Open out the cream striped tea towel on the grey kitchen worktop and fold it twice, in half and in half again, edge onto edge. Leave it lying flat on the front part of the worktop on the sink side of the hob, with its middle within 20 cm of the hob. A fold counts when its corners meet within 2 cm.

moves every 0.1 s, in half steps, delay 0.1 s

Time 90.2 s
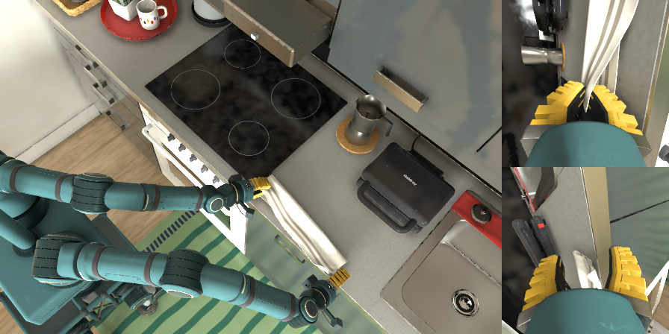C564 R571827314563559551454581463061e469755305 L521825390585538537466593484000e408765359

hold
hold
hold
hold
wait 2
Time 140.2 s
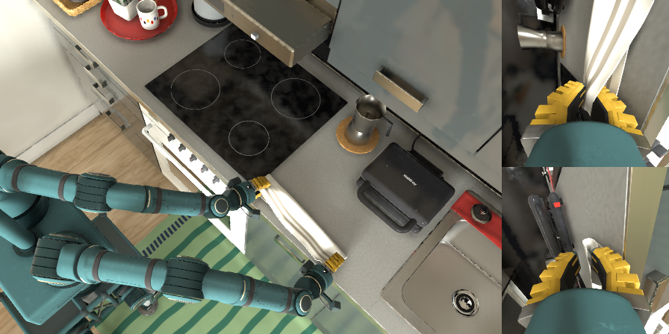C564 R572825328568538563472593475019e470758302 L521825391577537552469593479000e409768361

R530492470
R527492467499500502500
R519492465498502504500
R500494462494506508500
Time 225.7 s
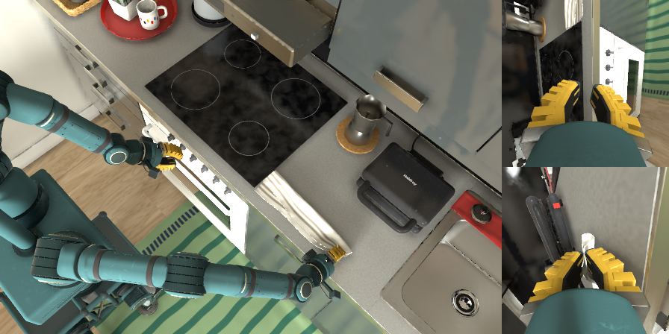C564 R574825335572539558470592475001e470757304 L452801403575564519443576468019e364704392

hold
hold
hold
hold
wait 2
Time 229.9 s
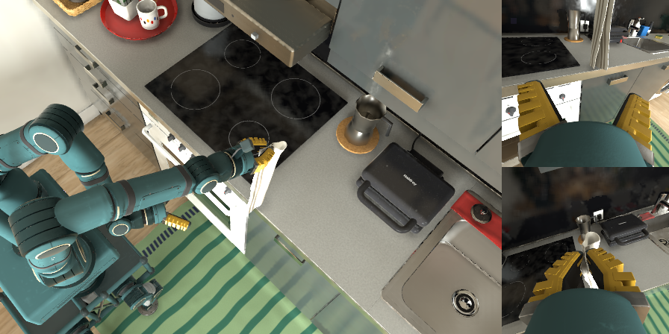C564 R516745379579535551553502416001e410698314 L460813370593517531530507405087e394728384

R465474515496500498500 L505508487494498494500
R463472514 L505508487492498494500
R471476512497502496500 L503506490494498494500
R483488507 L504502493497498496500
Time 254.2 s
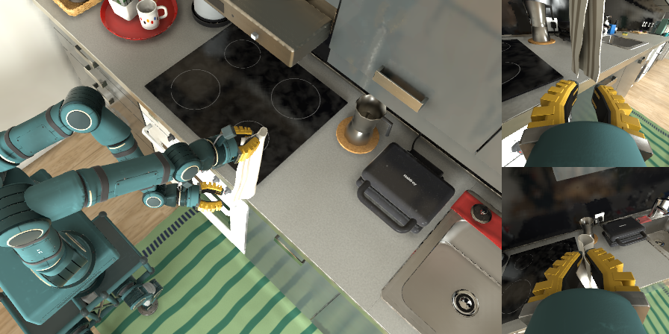C564 R507738383580534549553499415001e399695318 L486820378599514498497507400023e401742408

hold
hold
hold
hold
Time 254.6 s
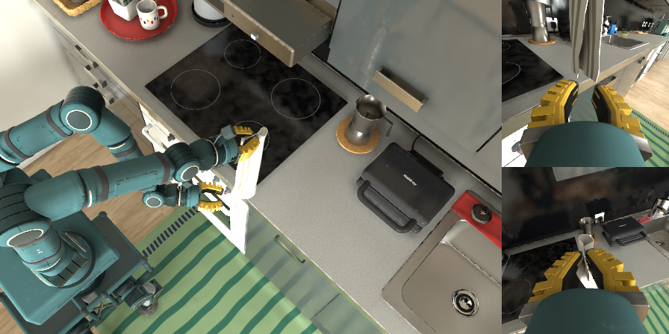C564 R507738383580534549553499415001e399695318 L486820378599514498497507400023e401742408

hold
hold
hold
hold
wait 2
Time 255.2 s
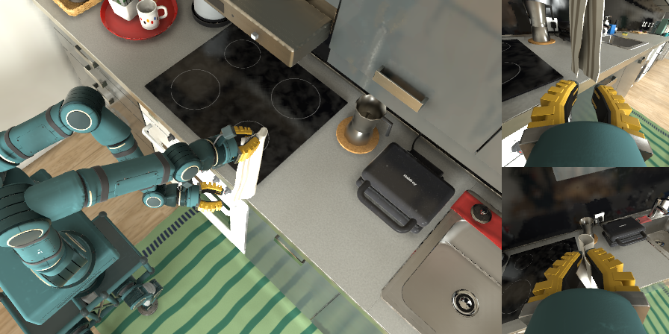C564 R507738383580534549553499415001e399695318 L486820378599514498497507400023e401742408

hold
hold
hold
hold
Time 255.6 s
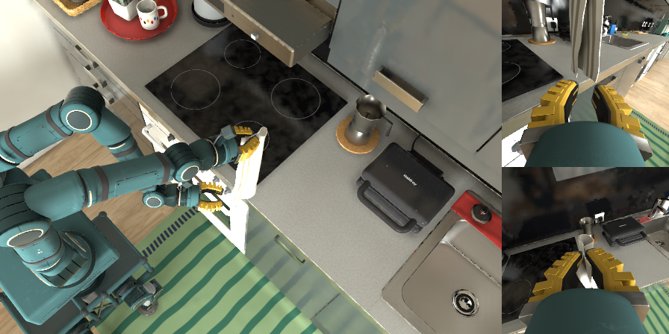C564 R507738383580534549553499415001e399695318 L486820378599514498497507400023e401742408

hold
hold
hold
hold
hold
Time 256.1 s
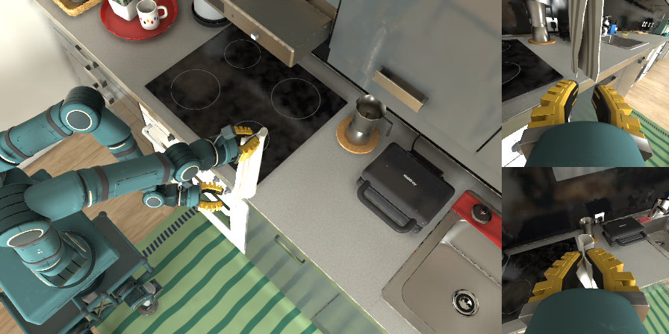C564 R507738383580534549553499415001e399695318 L486820378599514498497507400023e401742408

hold
hold
hold
hold
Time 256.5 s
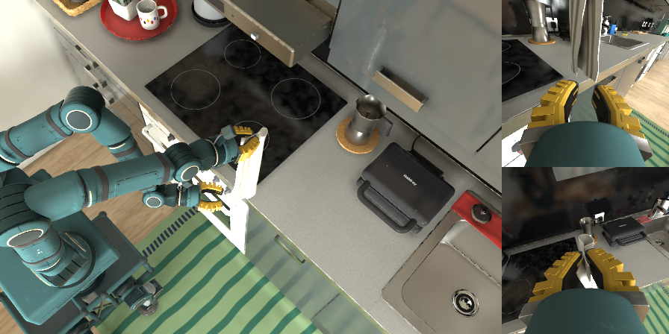C564 R507738383580534549553499415001e399695318 L486820378599514498497507400023e401742408

hold
hold
hold
hold
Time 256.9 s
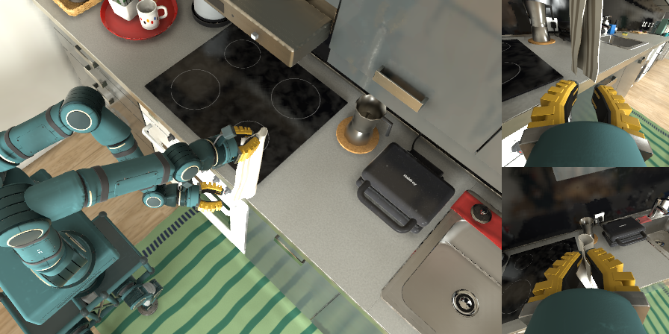C564 R507738383580534549553499415001e399695318 L486820378599514498497507400023e401742408

hold
hold
hold
hold
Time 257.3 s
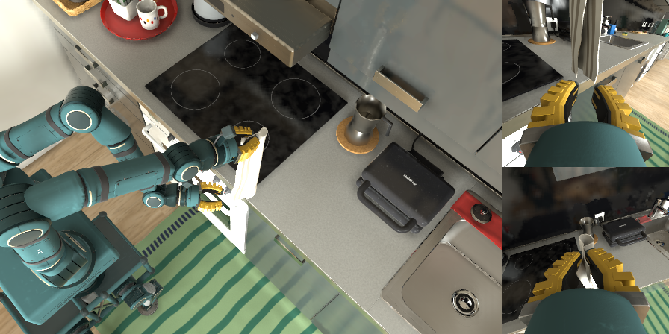C564 R507738383580534549553499415001e399695318 L486820378599514498497507400023e401742408

hold
hold
hold
hold
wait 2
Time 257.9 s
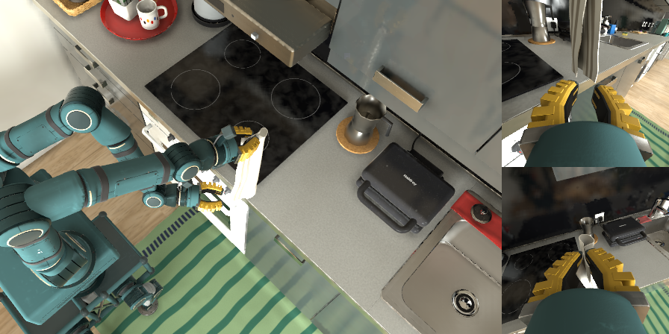C564 R507738383580534549553499415001e399695318 L486820378599514498497507400023e401742408

hold
hold
hold
hold
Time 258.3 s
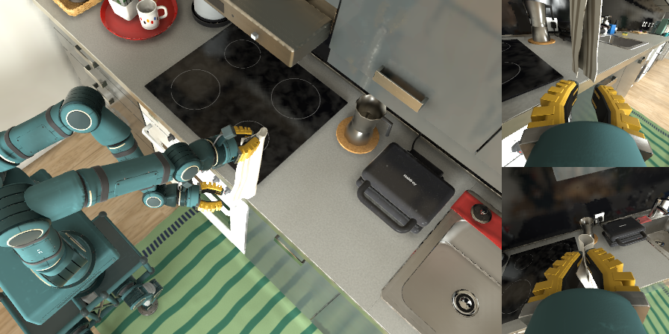C564 R507738383580534549553499415001e399695318 L486820378599514498497507400023e401742408

hold
hold
hold
hold
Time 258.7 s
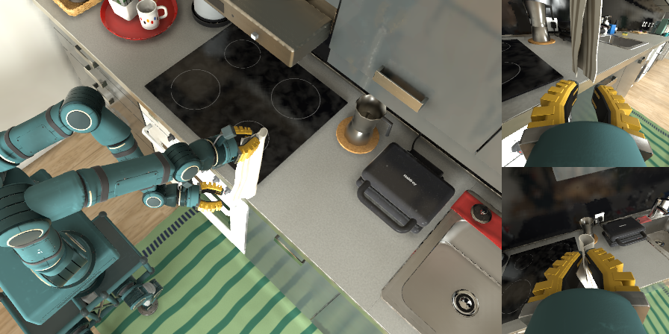C564 R507738383580534549553499415001e399695318 L486820378599514498497507400023e401742408

hold
hold
hold
hold
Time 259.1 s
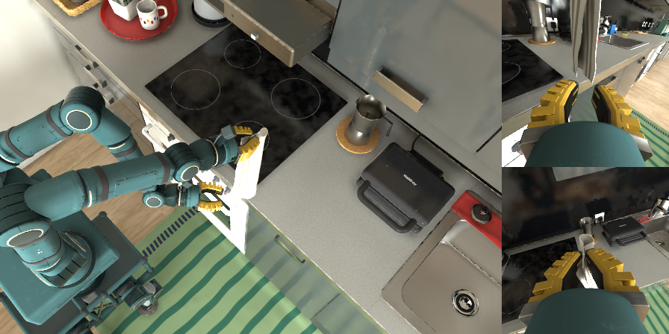C564 R507738383580534549553499415001e399695318 L486820378599514498497507400023e401742408

hold
hold
hold
hold
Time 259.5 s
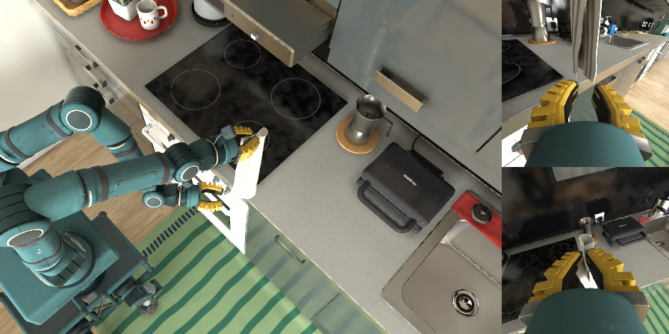C564 R507738383580534549553499415001e399695318 L486820378599514498497507400023e401742408

hold
hold
hold
hold
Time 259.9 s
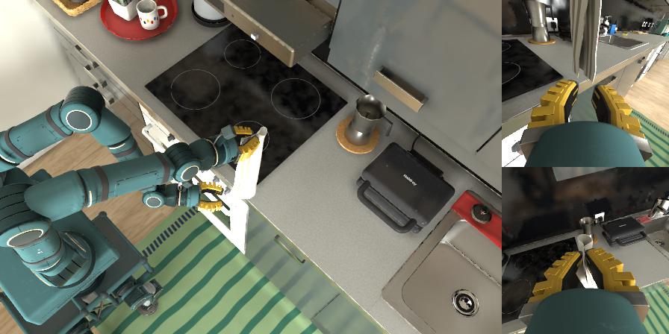C564 R507738383580534549553499415001e399695318 L486820378599514498497507400023e401742408

hold
hold
hold
hold
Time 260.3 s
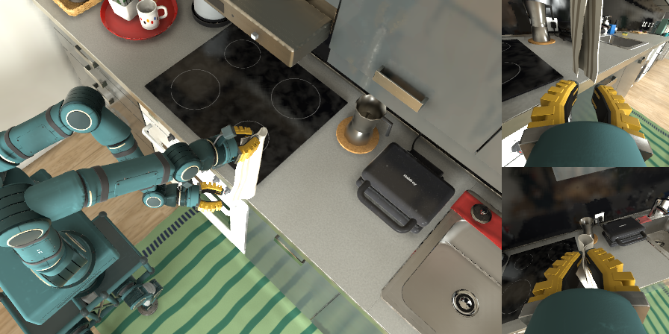C564 R507738383580534549553499415001e399695318 L486820378599514498497507400023e401742408

hold
hold
hold
hold
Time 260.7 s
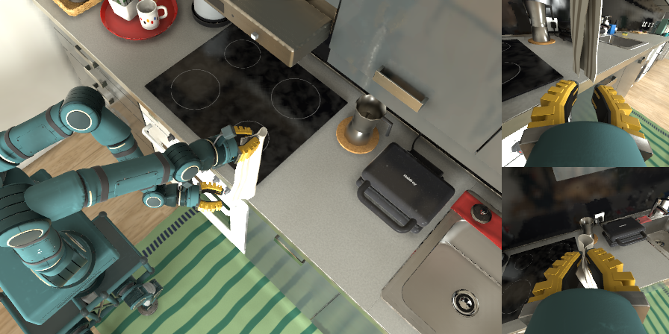C564 R507738383580534549553499415001e399695318 L486820378599514498497507400023e401742408

hold
hold
hold
hold
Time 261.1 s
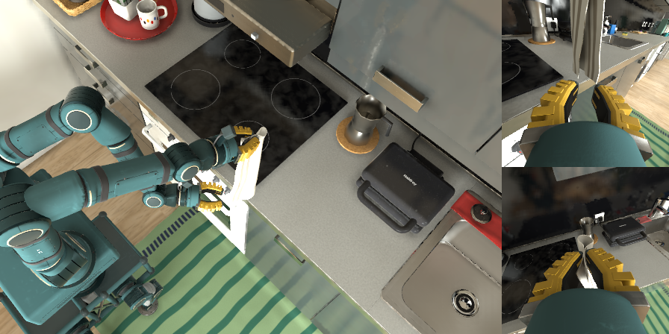C564 R507738383580534549553499415001e399695318 L486820378599514498497507400023e401742408

hold
hold
hold
hold
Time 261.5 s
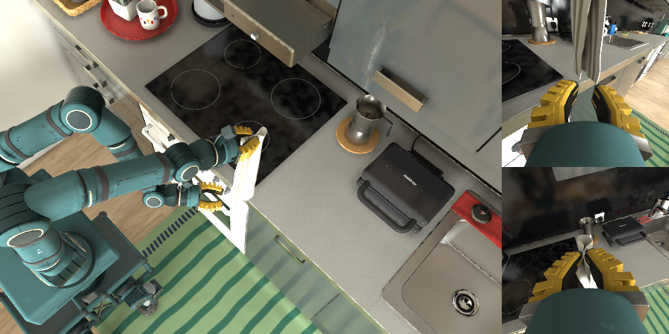C564 R507738383580534549553499415001e399695318 L486820378599514498497507400023e401742408

hold
hold
hold
hold
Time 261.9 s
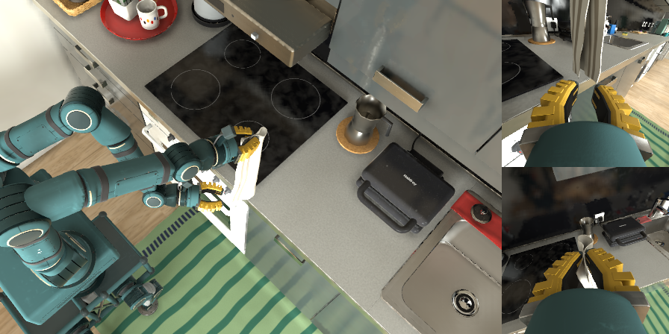C564 R507738383580534549553499415001e399695318 L486820378599514498497507400023e401742408

hold
hold
hold
hold
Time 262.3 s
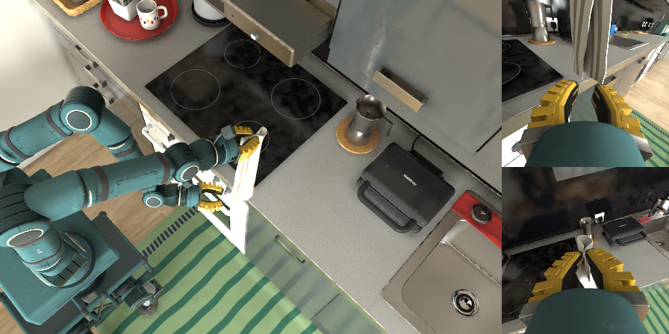C564 R507738383580534549553499415001e399695318 L486820378599514498497507400023e401742408

hold
hold
hold
hold
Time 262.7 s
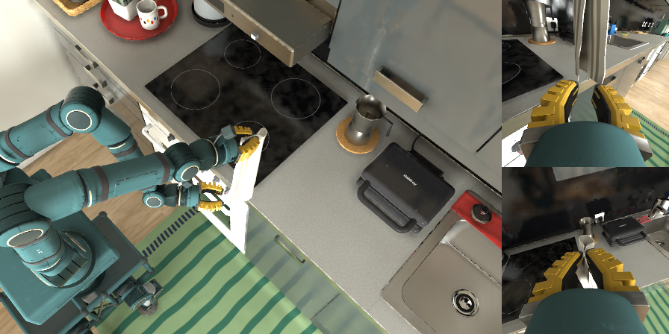C564 R507738383580534549553499415001e399695318 L486820378599514498497507400023e401742408

hold
hold
hold
hold
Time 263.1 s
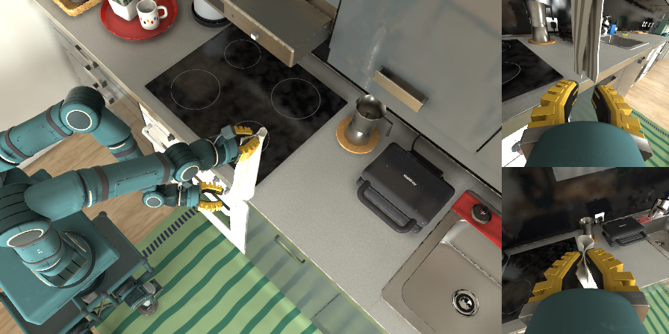C564 R507738383580534549553499415001e399695318 L486820378599514498497507400023e401742408

hold
hold
hold
hold
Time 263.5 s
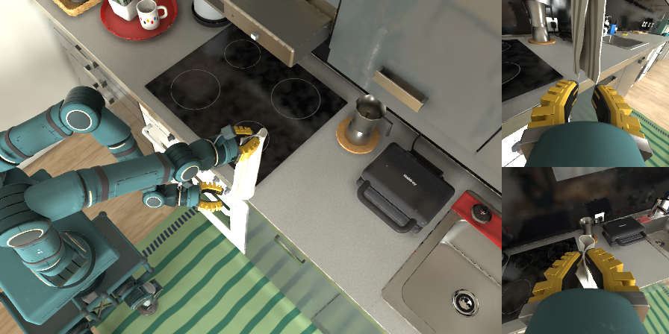C564 R507738383580534549553499415001e399695318 L486820378599514498497507400023e401742408

hold
hold
hold
hold
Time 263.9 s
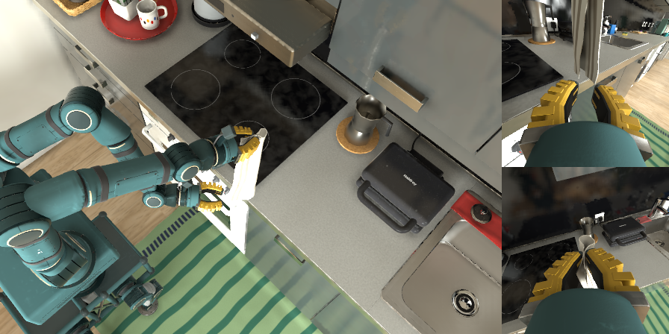C564 R507738383580534549553499415001e399695318 L486820378599514498497507400023e401742408

hold
hold
hold
hold
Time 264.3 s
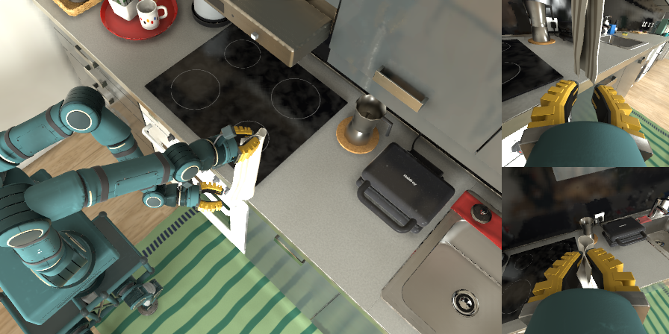C564 R507738383580534549553499415001e399695318 L486820378599514498497507400023e401742408

hold
hold
hold
hold
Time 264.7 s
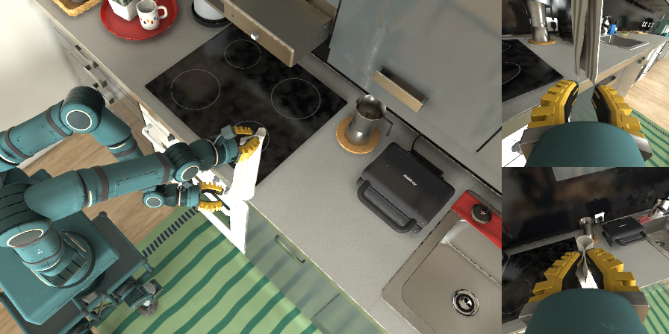C564 R507738383580534549553499415001e399695318 L486820378599514498497507400023e401742408

hold
hold
hold
hold
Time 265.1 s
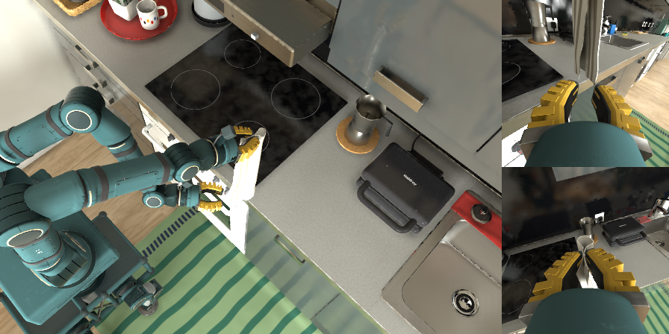C564 R507738383580534549553499415001e399695318 L486820378599514498497507400023e401742408

hold
hold
hold
hold
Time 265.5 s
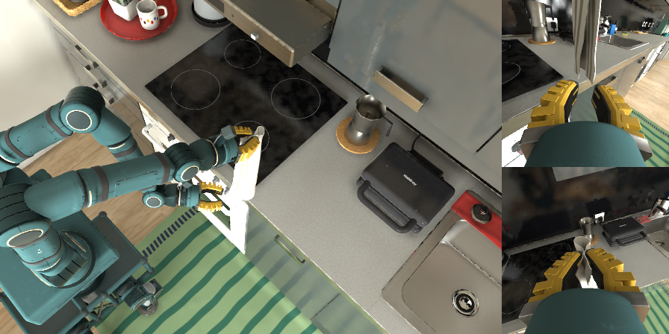C564 R507738383580534549553499415001e399695318 L486820378599514498497507400023e401742408

hold
hold
hold
hold
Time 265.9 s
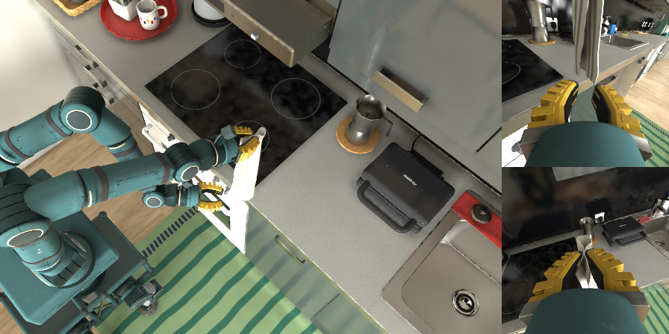C564 R507738383580534549553499415001e399695318 L486820378599514498497507400023e401742408

hold
hold
hold
hold
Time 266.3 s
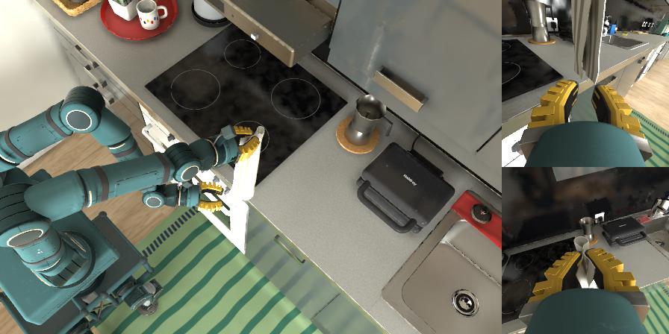C564 R507738383580534549553499415001e399695318 L486820378599514498497507400023e401742408

hold
hold
hold
hold
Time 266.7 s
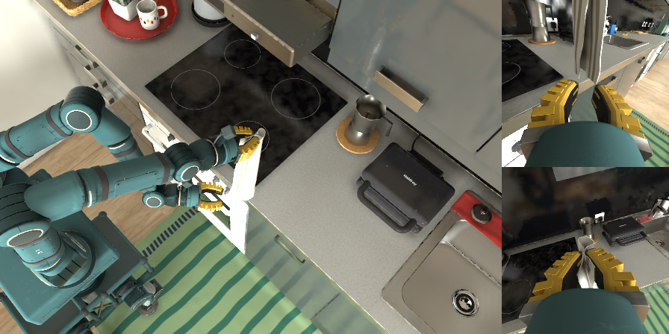C564 R507738383580534549553499415000e399695318 L486820378599514498497507400023e401742408

hold
hold
hold
hold
